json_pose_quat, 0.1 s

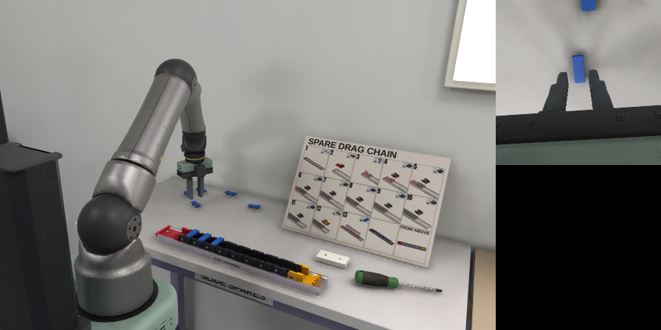R 601 203 45, 0 0 -100, 89 -45 0, 26. Base. Camera -469 -567 603, 83 45 -32, 48 -88 2
{"arm": {"position": [0.601, 0.203, 0.045], "rotation": [0.000, 0.852, 0.523, 0.000], "gripper": 0.026}, "base": [0.000, 0.000, 0.000]}

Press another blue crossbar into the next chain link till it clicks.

{"arm": {"position": [0.600, 0.202, 0.029], "rotation": [0.000, 0.850, 0.526, 0.000]}}
